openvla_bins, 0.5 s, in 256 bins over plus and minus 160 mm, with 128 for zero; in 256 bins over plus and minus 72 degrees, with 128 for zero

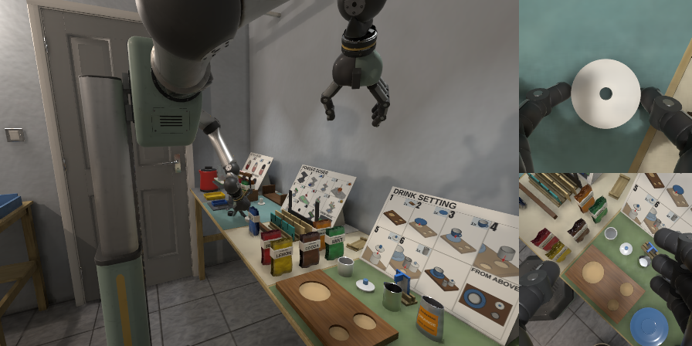R 216 -136 570, 22 64 74, 94 6 -33, 79, tips 0 -49 145, 23 47 146, 0 47 147, -23 48 147. L -51 235 1305, 35 76 56, 73 15 -66, 58, tips 0 39 145, 23 -99 133, 0 -36 146, -23 -100 131. Base. Camera 1296, -1 -98 -19

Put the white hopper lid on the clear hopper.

128 128 128 128 128 128 160 128 128 128 128 128 128 128 128 128 128 128 128 128 128 128 128 128 128 78 128 125 127 128 138 136 128 136 126 128 138 135 128 128 128
